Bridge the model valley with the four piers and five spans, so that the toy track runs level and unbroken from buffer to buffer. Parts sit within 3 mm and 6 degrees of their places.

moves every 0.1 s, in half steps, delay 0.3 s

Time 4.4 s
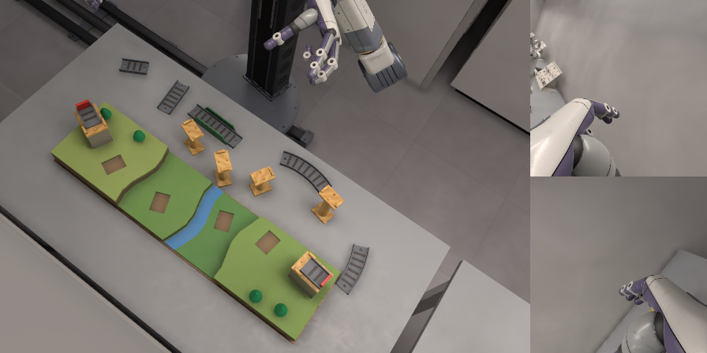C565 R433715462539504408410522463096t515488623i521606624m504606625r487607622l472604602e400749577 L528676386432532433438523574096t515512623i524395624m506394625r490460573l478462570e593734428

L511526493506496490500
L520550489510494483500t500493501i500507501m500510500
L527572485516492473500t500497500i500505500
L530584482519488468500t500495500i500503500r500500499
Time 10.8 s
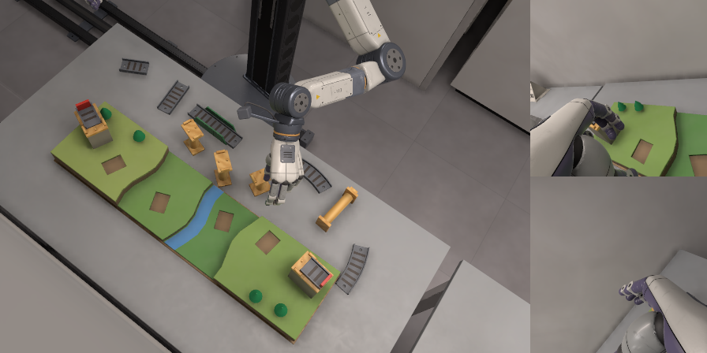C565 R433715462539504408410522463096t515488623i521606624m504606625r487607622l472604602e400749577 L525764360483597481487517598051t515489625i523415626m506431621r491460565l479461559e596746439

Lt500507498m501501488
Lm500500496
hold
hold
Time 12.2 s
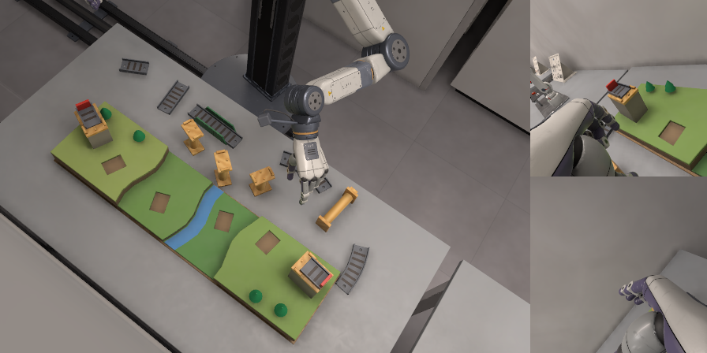C565 R432715462539504408410522463096t515488623i521606624m504606625r487607622l472604602e400749577 L548775365490596473463521590040t515490624i515415625m506456574r491460565l479461559e604753456

L604552527505470521500t500501500e511520582
L602552526506472525500e509516576
L597552525506474525500e505512567
L580550521505478521500e502508549
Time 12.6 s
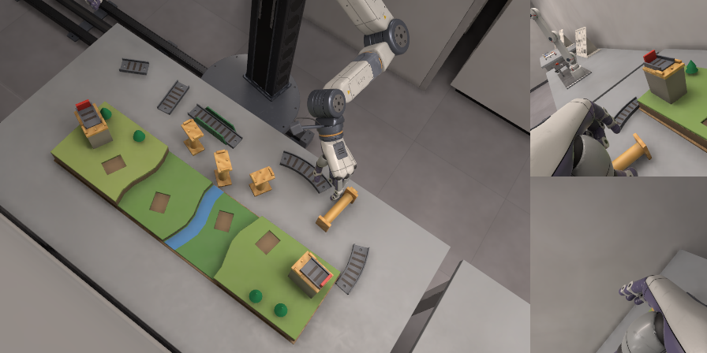C565 R432715462539504408410522463096t515488623i521606624m504606625r487607622l472604602e400749577 L566784370487595471444517581034t515487624i515420625m506456574r490460566l479461560e607756469

L557544514506484517500e498506533
L533528508
hold
L500500500500498500500
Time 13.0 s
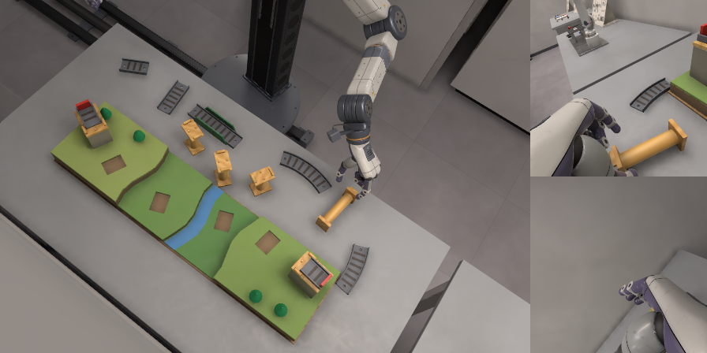C565 R433715462539504408410521463096t515488623i521606624m504606625r487607622l472604602e400749577 L584796375475593473429501570035t515488624i515419625m506456574r491460566l478461560e608759484

hold
L498500500500500500500
hold
L500504500t500499500i500501500
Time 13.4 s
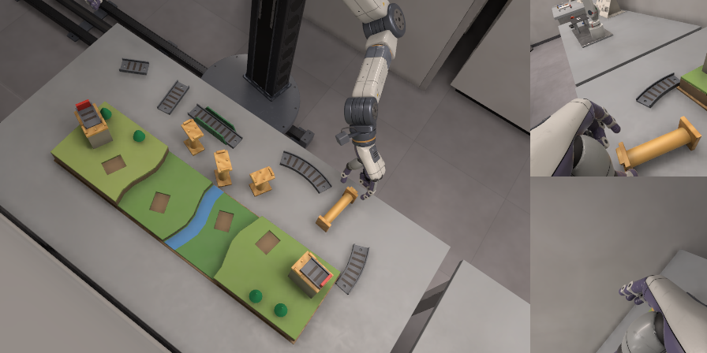C565 R432715462539504408410522463096t515488623i521606624m504606625r487607622l472604602e400749577 L586797375474593473428500569035t515488624i515419625m506456574r491460566l478461560e608759485

L500524498t500494500i500506500m500500499r500500499l500500499
L500546498t500499500i500501500m500500501r499500500l501500500
L500552498t500493499i500507499m500500499r500500499l501500499
L500544500t500501500i500498500m500500501r500500501l501500500
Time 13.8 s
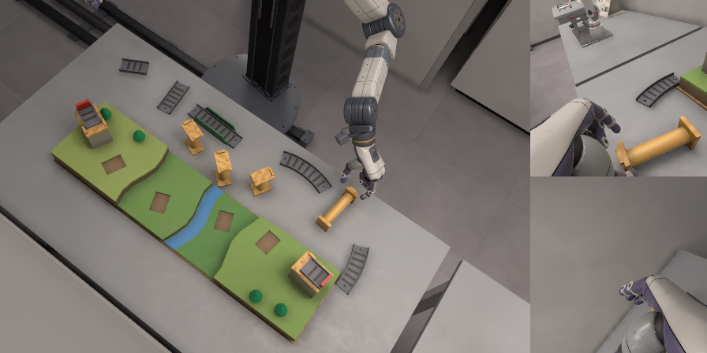C565 R433715462539504408410522463096t515488623i521606624m504606625r487607622l472604602e400749577 L586798375474593473428500569035t515487624i515419625m506456574r491460566l478461560e608760485

L500532500
L500526500e498502500
L500516500e502500500
hold
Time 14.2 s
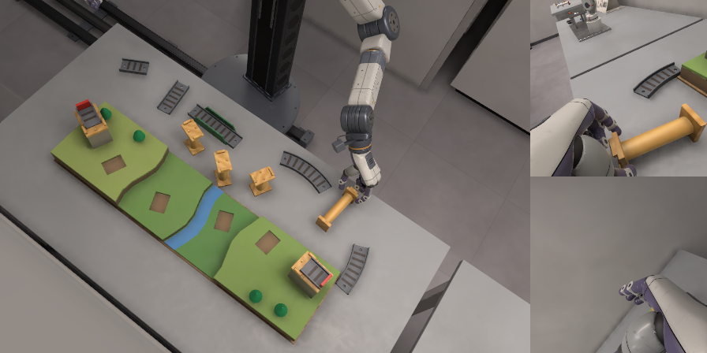C565 R432715462539504408410522463096t515488623i521606624m504606625r487607622l472604602e400749577 L586807375474593473428500569028t515483624i515423625m506456574r490460566l479461559e605762486

hold
hold
Lt500488500i500512500
Lt500497500i500503500m500500499r500500499
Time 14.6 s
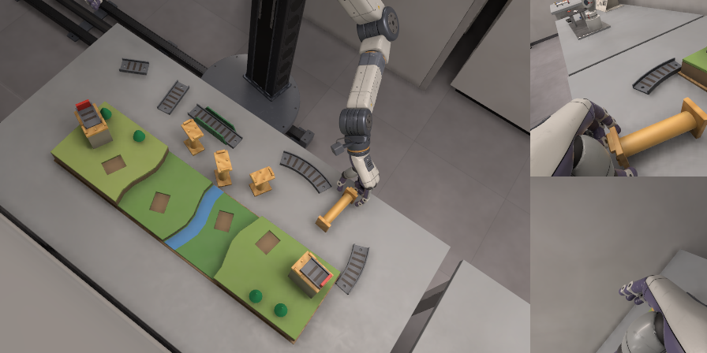C565 R432715462539504408410522463096t515488623i521606624m504606625r487607622l472604602e400749577 L586810375474593473428500569032t515485624i515421625m506456575r490460566l479461559e605763486

Lt500496500i500503500
Li500503500
Lt500497499i500506499m500500499l500500499
Lm500500498r500499498l500500498
Lt500499500i500501500m500500501r499500500l500500501
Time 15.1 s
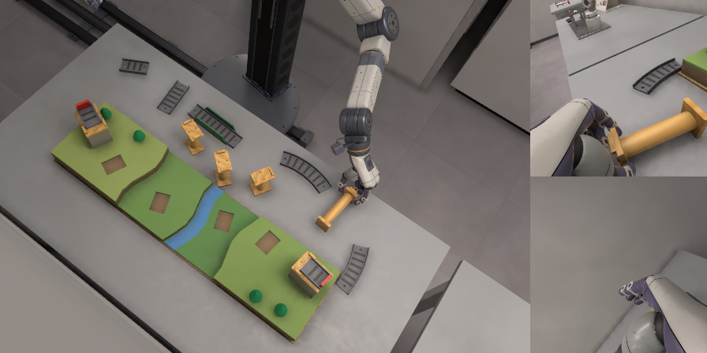C565 R432715462539504408410522463096t515488623i521606624m504606625r487607622l472604602e400749577 L586810375474593473428500569024t515480624i515426626m506456574r490460566l479461559e605763486

Lt500497500i500502500m500500501r500500499l499500500
Lm500500499r500500499l500500499
hold
L500496500i500504500m500500497r500499498
L500484500
L498470499l500500499
L497458497
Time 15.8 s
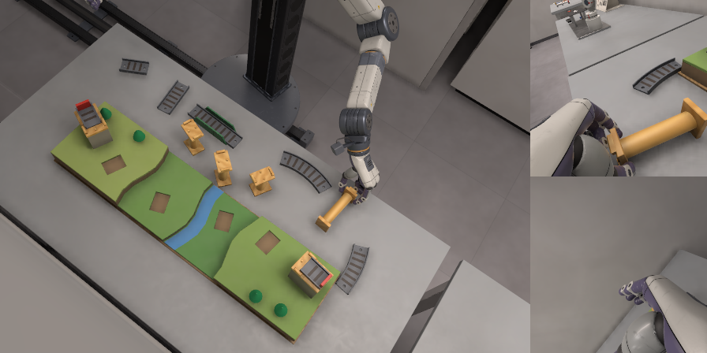C565 R432715462539504408410522463096t515488623i521606624m504606625r487607622l472604602e400749577 L586810375474593473428500569022t515479624i515429625m506456572r490460564l479461558e605763486

L495446495500502500500
L491434490
L486428485e513482472
L480430480e511482464
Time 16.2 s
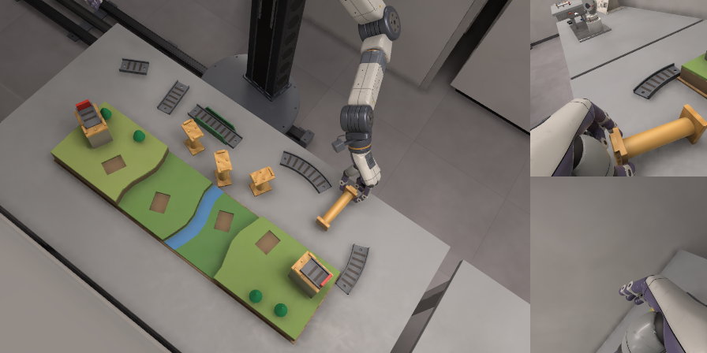C565 R433715462539504408410522463096t515488623i521606624m504606625r487607622l472604602e400749577 L586805375474593473428500569021t515479624i515429626m506457570r490459563l479461557e606762485

L476434477e506484459
L473438474e502486452
L469442469e499486447
L469450467e494486444
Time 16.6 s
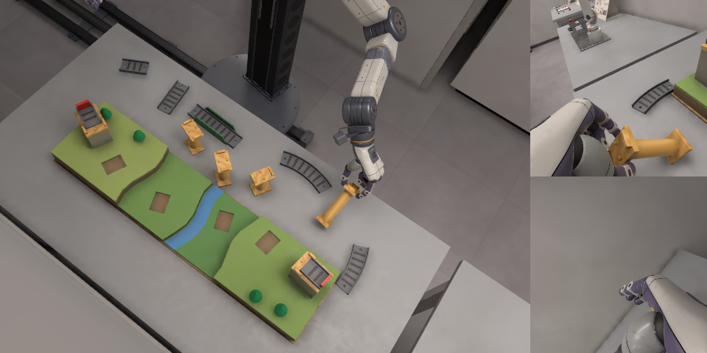C565 R433715462539504408410522463096t515488623i521606624m504606625r487607622l472604602e400749577 L582789372474593473428500570021t515479624i515429626m506457570r490459563l479461557e608758478

L466456463e491486442
L461464462e489486441
L463470462e488486443
L466478465e486486454
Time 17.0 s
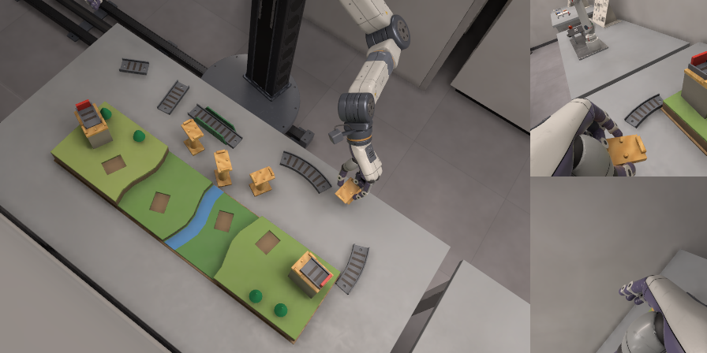C565 R432715462539504408410522463096t515488623i521606624m504606625r487607622l472604602e400749577 L576778365474593473428500570021t515479624i515429626m506457570r490459563l479461557e607755467

L477488475e490490468
L489494488
hold
hold
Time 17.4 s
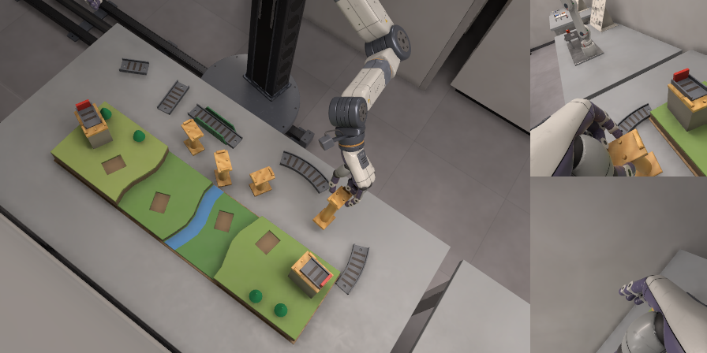C565 R432715462539504408410522463096t515488623i521606624m504606625r487607622l472604602e400749577 L569773358474593473428500570021t515479624i515429626m506457570r490459563l479461557e605752457

hold
L482488501499496496500t500495499i500505498
L459476500498490492500t501491499i501509498m500500498r500500498l500499499
L426472500495484489500t501489498i501510497m500500497r500500497l501499498
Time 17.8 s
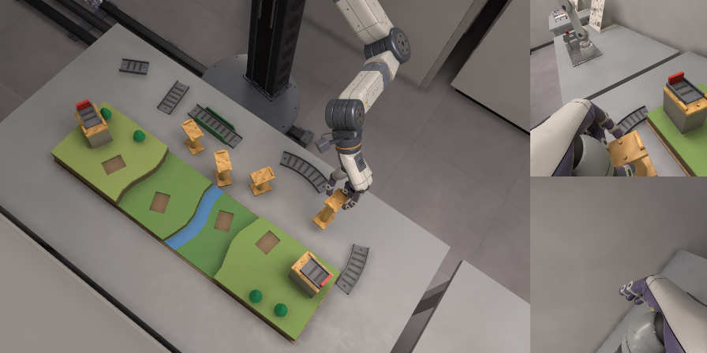C565 R433715462539504408410522463096t515488623i521606624m504606625r487607622l472604602e400749577 L568773357474593473428500570021t515479624i515429626m506457570r490459563l479461557e605752457

L403480500497478486500m500500497l501499498
L393490501497474486500t501489498i502510498m500500497r500500497l501499498
L390496499497474488500m500500497l500500498
L390500499498476490500m500500497r500499497l500500498
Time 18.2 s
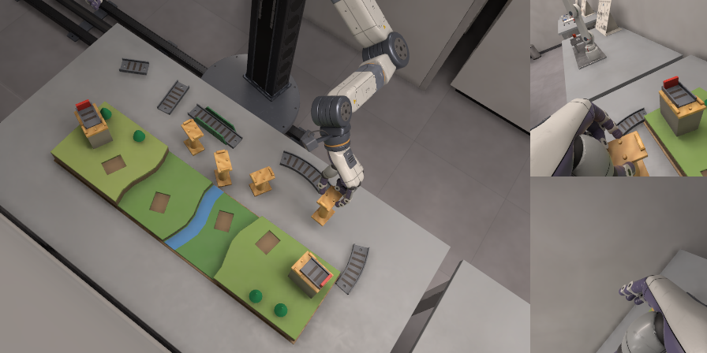C565 R433715462539504408410521463096t515488623i521606624m504606625r487607622l472604602e400749577 L561769357480593470424504565020t515479624i515430625m506457569r490459561l479460556e601751450

L392500499499478494500
L409498500500482498500m500499498l500499498
L432498499500488502500r499499499
L446498499501490504500e401540509
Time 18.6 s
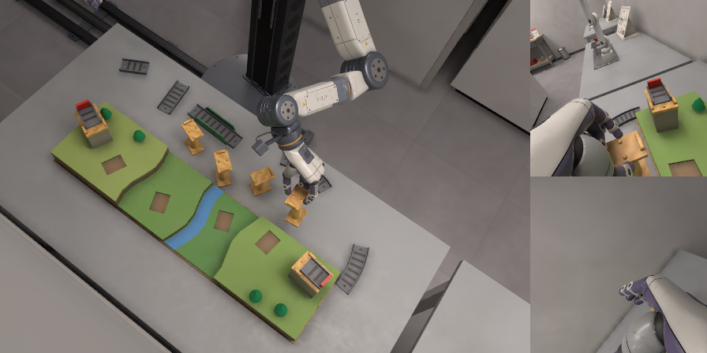C565 R433715462539504408410522463096t515488623i521606624m504606625r487607622l472604602e400749577 L537768357495594465414513549020t515478624i516430625m506457565r490459558l479460553e578753433

L452500500503490503500e387554525
L438504501505486503500e367544528
L415502499505482505500e348520520
L399512499506482509500e343504524
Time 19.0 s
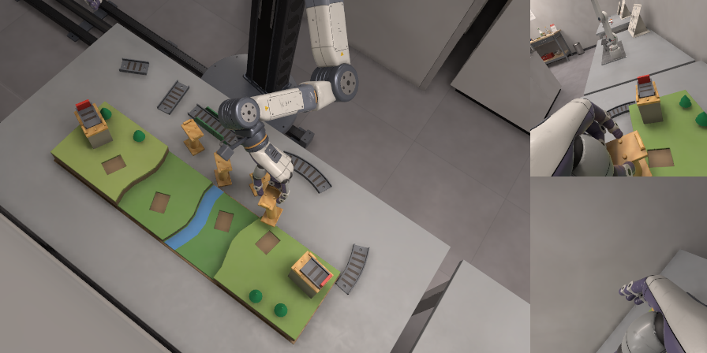C565 R433715462539504408410521463096t515488623i521606624m504606625r487607622l472604602e400749577 L523767357497594465409512540021t515478624i516430625m506456563r490458556l478459551e558760433

L401528499507482511500e356492526
L425546498506486509500e403490523
L457556501503492505500
L484546500500496502500
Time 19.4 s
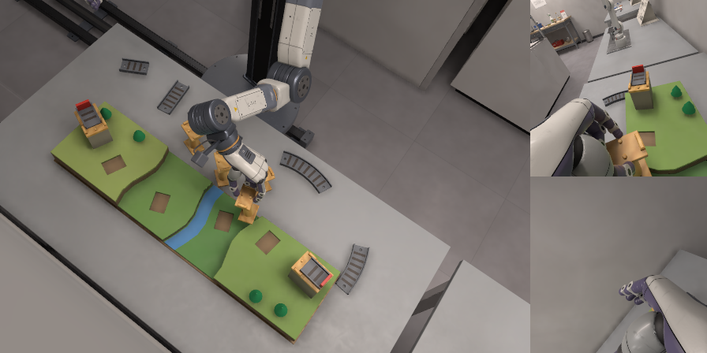C565 R432715462539504408410522463096t515488623i521606624m504606625r487607622l472604602e400749577 L509768357497595469405507531021t515478624i516430625m506456563r490458556l478459551e535762436

L498526500
hold
hold
hold
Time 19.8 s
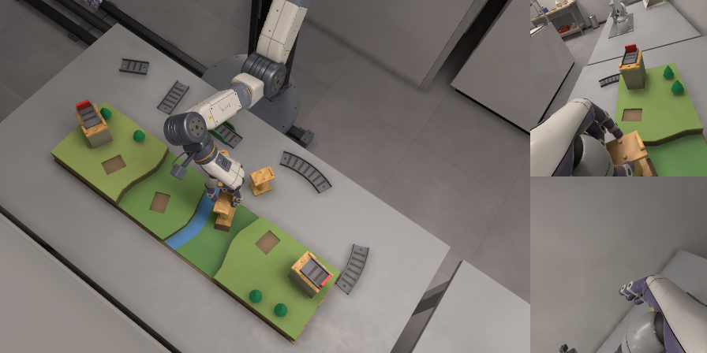C565 R433715462539504408410522463096t515488623i521606624m504606625r487607622l472604602e400749577 L498779357495596472403502524021t515478624i516430625m506456563r490458556l478459551e522762440

L500504500495498503500
L500512500487498507500
L500516502
L502514501
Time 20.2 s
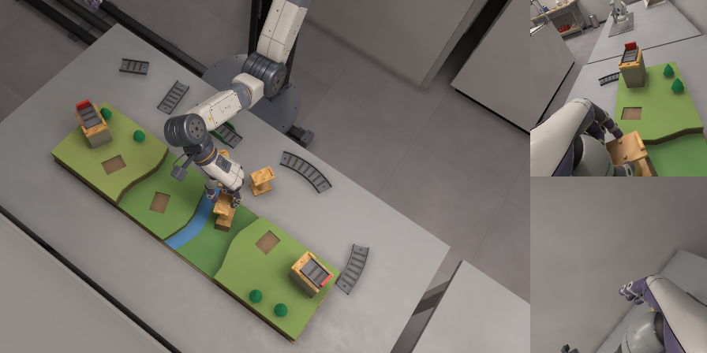C565 R432715462539504408410522463096t515488623i521606624m504606625r487607622l472604602e400749577 L498779357495596471403502524021t515478624i516430625m506456563r490458556l478459551e522762441

L500512500
L500514500
L500510500
hold
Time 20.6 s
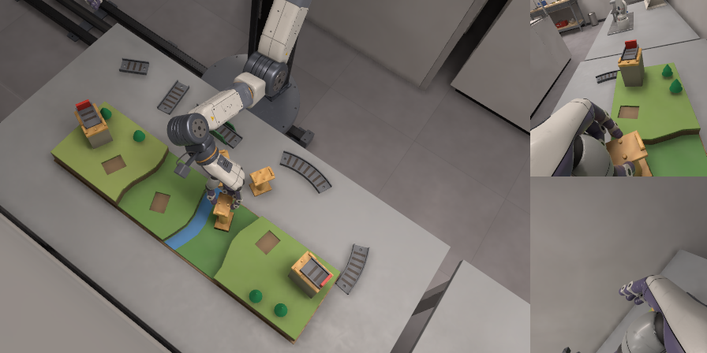C565 R433715462539504408410522463096t515488623i521606624m504606625r487607622l472604602e400749577 L498782357492594466403500524021t515478624i516430625m506456563r490458556l478459551e524764443

hold
hold
L500496500
L500486502
